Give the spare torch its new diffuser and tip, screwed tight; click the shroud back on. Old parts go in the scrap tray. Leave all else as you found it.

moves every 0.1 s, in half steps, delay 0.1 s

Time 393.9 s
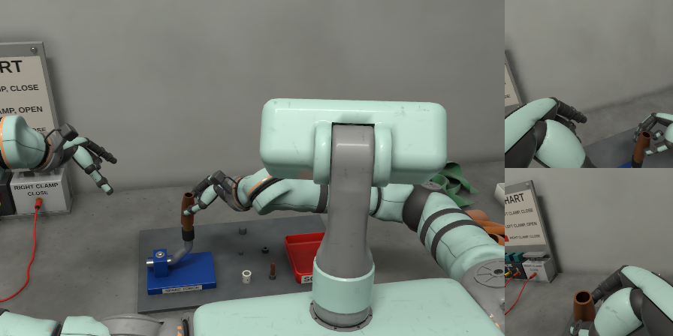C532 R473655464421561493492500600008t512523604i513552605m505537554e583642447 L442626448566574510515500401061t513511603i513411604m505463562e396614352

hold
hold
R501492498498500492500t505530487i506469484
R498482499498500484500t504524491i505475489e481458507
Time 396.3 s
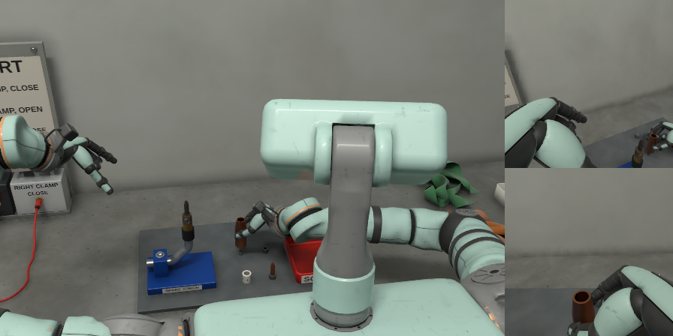C532 R499684481426567508513502599011t513522604i513552605m506538553e602654442 L442627448566574510515500401061t513511603i513411604m505463562e396614352

hold
R503496499
R503498499
R504508500503500499500
R504518500504500500500
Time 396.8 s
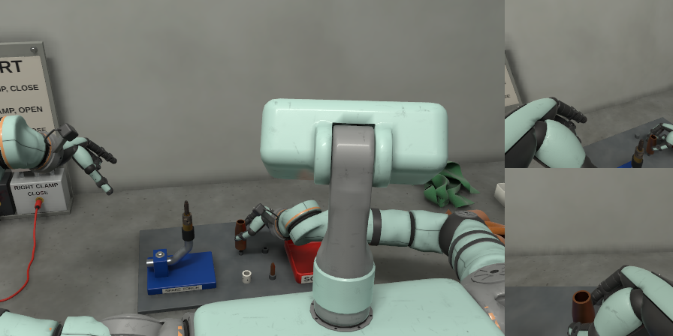C532 R499684481426567508513502599011t513522604i513552605m506538553e601655442 L442627448566574510515500401061t513511603i513411604m505463562e396614352

R503520499
R503516499
R503510499
R502506497
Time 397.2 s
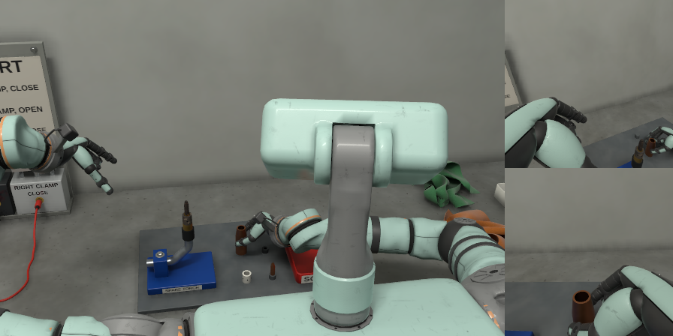C532 R499689482426567509513500599011t513522604i513552605m506538553e601658440 L442627448566574510515500401061t513511603i513411604m505463562e396614352

R502502497
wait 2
Rt500506499i501494499
Rt499500500i500499500
Rt500499500i500501500
Rt500498500i500501500
Rt500498500i500502500
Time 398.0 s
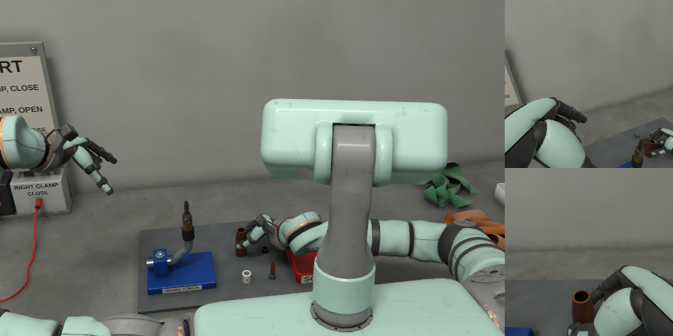C532 R499690482426567509513500599013t513520604i513554606m506538553e601659440 L442627448566574510515500401061t513511603i513411604m505463562e396614352

Rt500497500i500503500
Rt500492500i500510500m500498503
Rt500491500i500512500m500499503
Rt500494500m500500505
Rm500500505
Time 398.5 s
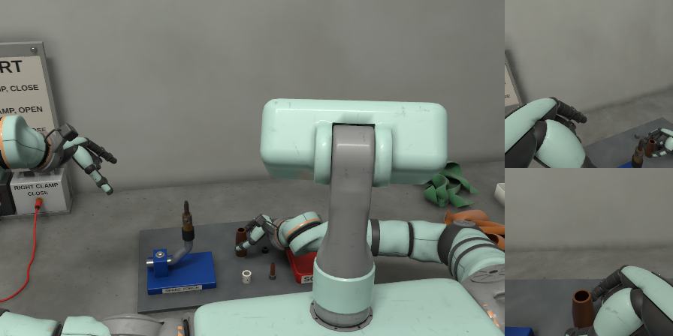C532 R499690482426567509513500599024t513513604i513563606m506537555e601659440 L442627448566574510515500401061t513511603i513411604m505463562e396614352

Rm500500505
Rm500500504
R509488497
R524474496
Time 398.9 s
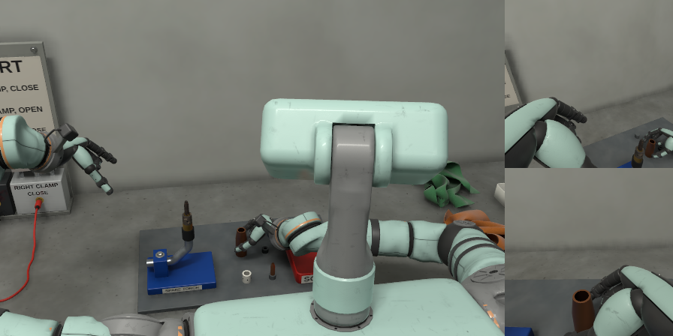C532 R499690482426567509513500599029t513511604i513567606m506537561e601659440 L442627448566574510515500401061t513511603i513411604m505463562e396614352

R529456492e527470506
R525442487502496501500e528460508
R509432482502488501500
R482426476499482502500
